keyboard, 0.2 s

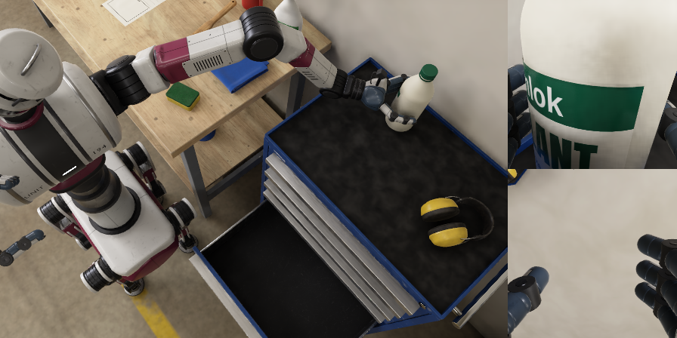R -362 614 206, 87 7 48, -36 -57 74, 74, tips 0 -47 145, 23 45 147, 0 45 147, -23 45 147. L 461 992 659, 96 0 -30, -30 0 -96, 99, tips 0 59 145, 23 -58 147, 0 -58 147, -23 -58 147. Camera 2048, 1 91 41, 100 -1 0

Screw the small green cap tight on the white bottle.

L> x7 index 0 3 0 middle 0 3 0 ring 0 3 0
